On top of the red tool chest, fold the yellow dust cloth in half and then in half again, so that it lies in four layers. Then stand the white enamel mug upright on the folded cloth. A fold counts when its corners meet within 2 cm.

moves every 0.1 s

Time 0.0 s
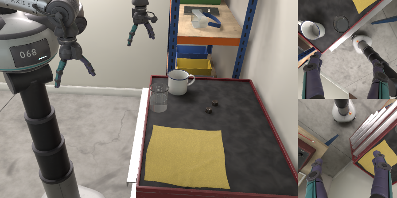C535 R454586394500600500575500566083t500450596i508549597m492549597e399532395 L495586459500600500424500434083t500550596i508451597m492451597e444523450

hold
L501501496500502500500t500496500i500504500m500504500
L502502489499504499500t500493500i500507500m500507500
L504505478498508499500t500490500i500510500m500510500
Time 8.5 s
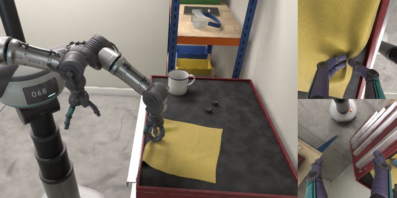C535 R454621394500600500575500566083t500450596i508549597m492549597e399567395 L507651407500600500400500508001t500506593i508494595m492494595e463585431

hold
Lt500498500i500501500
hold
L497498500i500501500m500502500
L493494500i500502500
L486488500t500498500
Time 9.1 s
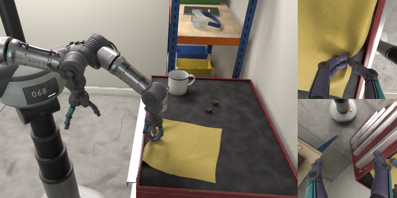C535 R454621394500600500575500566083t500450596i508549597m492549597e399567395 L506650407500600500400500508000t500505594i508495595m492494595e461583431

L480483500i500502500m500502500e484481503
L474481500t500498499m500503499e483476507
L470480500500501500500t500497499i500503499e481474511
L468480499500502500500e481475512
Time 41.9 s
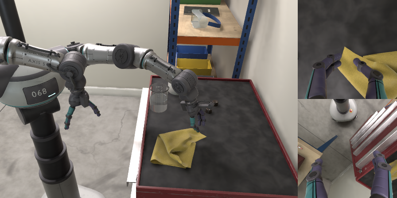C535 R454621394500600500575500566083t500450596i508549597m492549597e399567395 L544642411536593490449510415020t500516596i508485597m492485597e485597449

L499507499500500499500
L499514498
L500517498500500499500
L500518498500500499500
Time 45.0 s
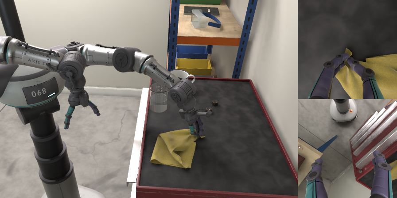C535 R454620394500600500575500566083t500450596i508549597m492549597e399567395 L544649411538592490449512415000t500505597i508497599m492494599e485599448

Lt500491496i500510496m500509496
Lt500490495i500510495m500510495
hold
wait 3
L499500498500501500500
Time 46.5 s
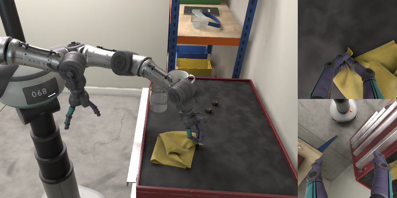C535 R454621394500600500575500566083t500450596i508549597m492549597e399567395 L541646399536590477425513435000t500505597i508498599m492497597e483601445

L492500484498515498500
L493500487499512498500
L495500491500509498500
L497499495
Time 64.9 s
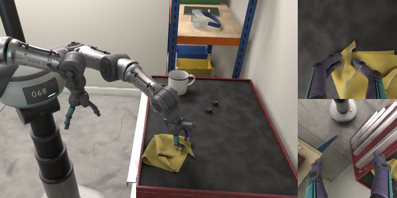C535 R454621394500600500576500566083t500450596i508549597m492549597e399567395 L530642394539592497446521419018t500515596i508485597m492486597e475599435

L488495493491494509500
L486498491490493512500
L486500491490492512500
L486501492490492512500
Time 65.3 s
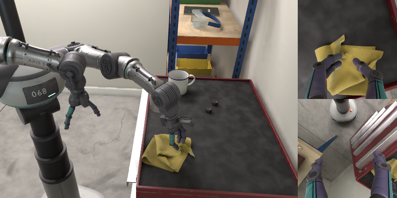C535 R454621394500600500576500566083t500450596i508549597m492549597e399567395 L524641390525596487453501412018t500515596i508485597m492486597e476598436

L487500492490493511500
L490500493492495509500
L493500496494496506500
L496500498
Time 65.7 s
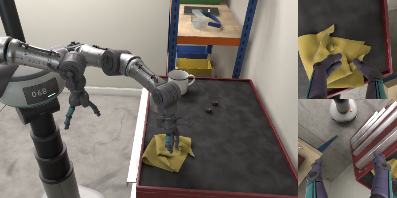C535 R454621394500600500575500566083t500450596i508549597m492549597e399567395 L520642387513596477462484409018t500515596i508485597m492486597e477596438

hold
hold
hold
L499501500502499498500
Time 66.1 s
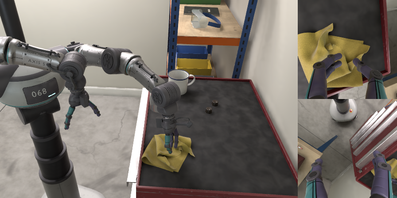C535 R454621394500600500575500566083t500450596i508549597m492549597e399567395 L519642387513596477462483409018t500515596i508485597m492486597e477596438

L498502500505498495500
L498504499507497492500
L498505499509496489500
L498505500510496488500
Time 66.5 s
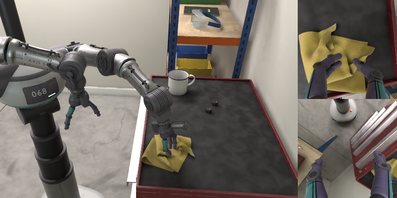C535 R454621394500600500576500566083t500450596i508549597m492549597e399567395 L519644387527596489466499406018t500515596i508485597m492486597e473595435

L498505499510496488500
L497506499510496489500
L498506499509496490500
L499507500506497493500
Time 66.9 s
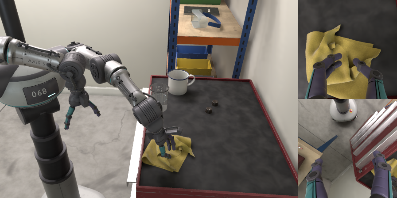C535 R454621394500600500575500566083t500450596i508549597m492549597e399567395 L518646386542591504472517405018t500515596i508485597m492486597e468598430

L499508500503499496500
L499507500
L499505500
L500503500
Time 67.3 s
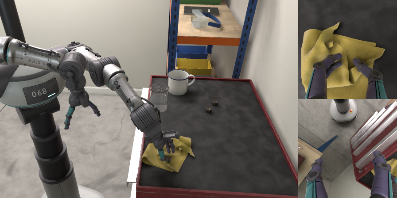C535 R454621394500600500576500566083t500450596i508549597m492549597e399567395 L518649386544590505473519406018t500515596i508485597m492486597e468600429

hold
hold
hold
L500498501
Lt500498500i500502500m500502500
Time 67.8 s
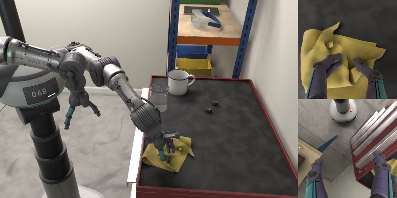C535 R454621394500600500576500566083t500450596i508549597m492549597e399567395 L518649387544590505473519406018t500515596i508485597m492486597e468600429

L499499500500499500500t500495500i500505500m500505500
Li500505500
Lt500495500i500505500m500505500
Lt500495500i500505500m500505500
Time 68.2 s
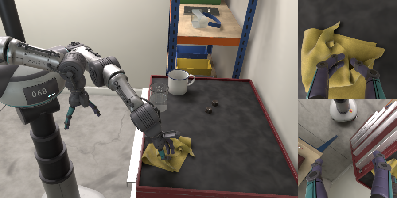C535 R454621394500600500576500566083t500450596i508549597m492549597e399567395 L518649386544590506474519405007t500509596i508491597m492491597e468600428

Lt500495500i500505500m500505500
Lt500495500i500506500m500505500
Lt500495500i500506500m500505500
Lt500495500i500506500m500506500
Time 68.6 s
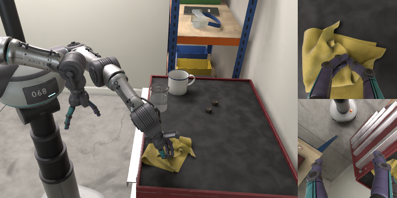C535 R454621394500600500575500566083t500450596i508549597m492549597e399567395 L518649386544590506474519405000t500504596i508497597m492495597e468600428

Lt500495500i500506500m500506500
Lt500495499i500504499m500506499
Lt500493497i500506497m500507497
Lt500490495i500509496m500510495
hold
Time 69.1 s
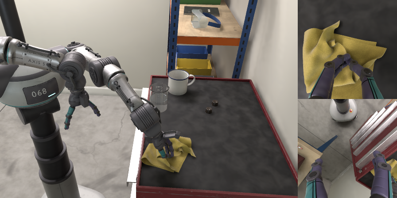C535 R454621394500600500575500566083t500450596i508549597m492549597e399567395 L518649386544590506474519405000t500502597i508500597m492498598e468600428

hold
hold
hold
L500496500t500495497i500505497m500503498
L500494500501500499500t500504499i500496499m500494500
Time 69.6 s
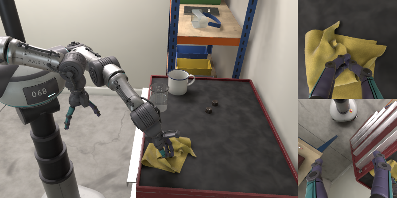C535 R454621394500600500575500566083t500450596i508549597m492549597e399567395 L518648386544590506474519405000t500501596i508500598m492501596e468600428

L499494500501499496500t500514500i500486499m500485501
L499496499502497492500t500516500i500484499m500482501
L498498499503496490500
L498501499504496488500t500507500
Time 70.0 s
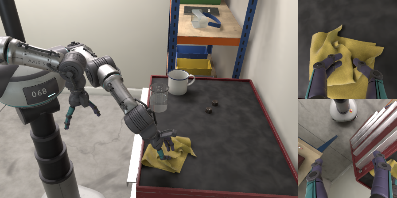C535 R454621394500600500576500566083t500450596i508549597m492549597e399567395 L518647386554583511481525405020t500516596i508485596m492485597e465599427

L498502499504495488500
L498502499504495489500
L498502499503497492500
L499502499502499495500
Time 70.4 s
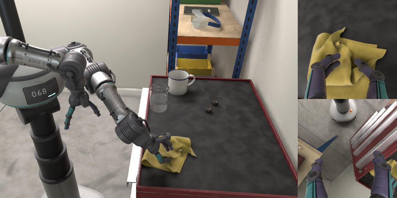C535 R454621394500600500575500566083t500450596i508549597m492549597e399567395 L517648386564574519490532406024t500518596i508483596m492483597e461603424

L500502500
hold
hold
hold
L500499501498500503500t500498499i500501500m500502499
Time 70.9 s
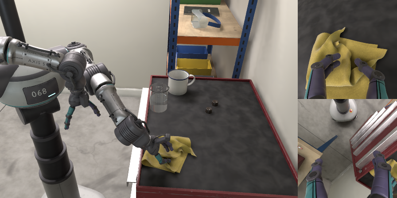C535 R454621394500600500576500566083t500450596i508549597m492549597e399567395 L517648386565574519490533406024t500518596i508483596m492483597e461604424

L501499501496501506500t500494498i500504499m500505498
L501499501495502510500t500499500i500501500m500501500
L501499501494503513500t500496499i500503499m500503499
L502499501493503514500t500502501i500499501m500498501
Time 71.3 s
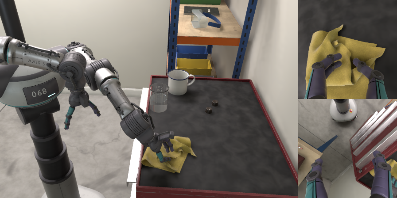C535 R454621394500600500576500566083t500450596i508549597m492549597e399567395 L518648386555583512484524404018t500515595i508485596m492486596e464600426

L502499501492503514500
L501500501493502512500m500498501
L501502501495502509500
L500503500498501505500
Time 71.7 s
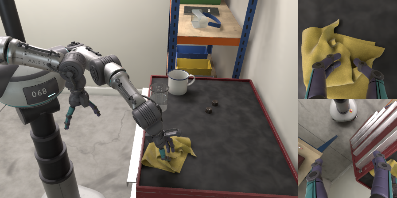C535 R454621394500600500576500566083t500450596i508549597m492549597e399567395 L518648386539592502477512403021t500516596i508484597m492484597e469599429

L500503500
hold
hold
hold
L500500501t500497500i500504500m500504500
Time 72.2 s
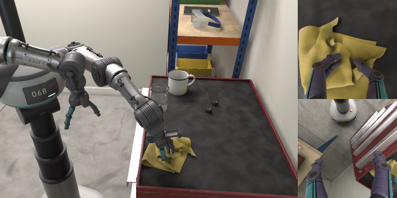C535 R454621394500600500576500566083t500450596i508549597m492549597e399567395 L518649386538592501477511403021t500516596i508484597m492484597e469600429

L500500503t500495500i500506500m500505500
L501500503m500505500
L501501503t500495500i500506500m500505500
L500501503t500495500i500506500m500505500
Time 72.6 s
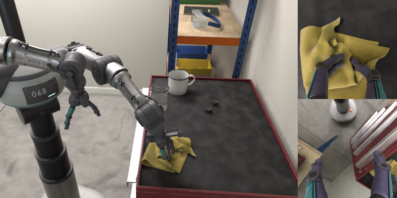C535 R454621394500600500575500566083t500450596i508549597m492549597e399567395 L518650387538592501477511403011t500511596i508490597m492489597e469599430

L500500503t500495500i500506500m500505500
L501500503t500495500i500506500m500505500
L501500503t500495500i500506500m500506500
L500500503t500495500i500506500m500506500
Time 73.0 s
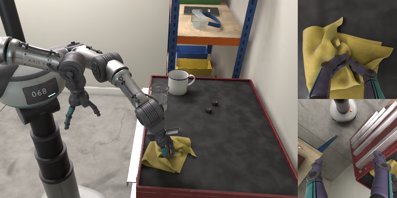C535 R454621394500600500576500566083t500450596i508549597m492549597e399567395 L519649388538592501477511403000t500506596i508496597m492494597e469597431

L500500502t500495500i500506499m500506500
L501501501t500494500m500506500
Lt500496499m500504499
Lt500491496i500507497m500507497
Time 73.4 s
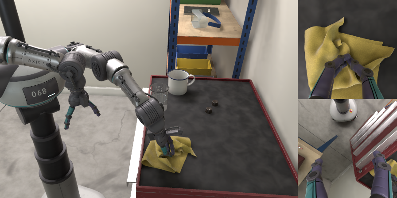C535 R454620394500600500576500566083t500450596i508549597m492549597e399567395 L519649389538592501477511403000t500505598i508500597m492497598e469596431

Lt500489494i500508497m500509496
hold
Li500506497m500509496
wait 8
L500499500
